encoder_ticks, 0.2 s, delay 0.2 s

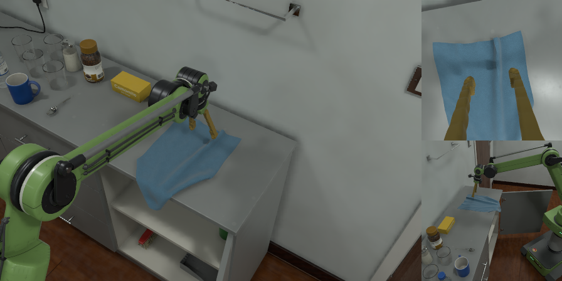R joints 42 34 106 0 74 0, 701 -601 887, 18 -19 -96, -67 -74 2, 68. Torso joints 25. Camera -288 -367 1893, 67 -18 -72, -22 -97 3
2530,2431,3252,2043,2891,2048,68,25

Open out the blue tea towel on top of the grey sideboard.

2533,2460,3247,2049,2892,2074,68,25
